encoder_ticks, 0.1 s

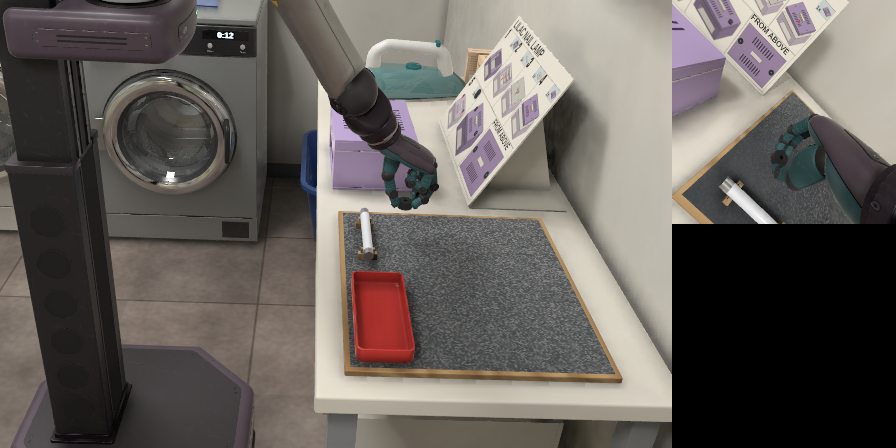R joints 53 73 34 101 2 -10 -62, 536 -126 79, -1 2 -100, 97 23 0, 17, tips 15 29 124, 24 62 125, 6 62 125, -10 43 55, -22 42 51. Torso joints 878. Base. Camera 369 -1260 685, 4 86 -50, 100 -1 5
2650,2874,2435,3195,2069,1937,1344,17,15,29,124,24,62,125,6,62,125,-10,43,55,-22,42,51,878,0,0,2048

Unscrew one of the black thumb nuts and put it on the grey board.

2614,2921,2400,3182,2147,1809,1386,3,16,49,118,22,52,122,6,53,121,-10,43,56,-22,42,51,877,0,0,2048
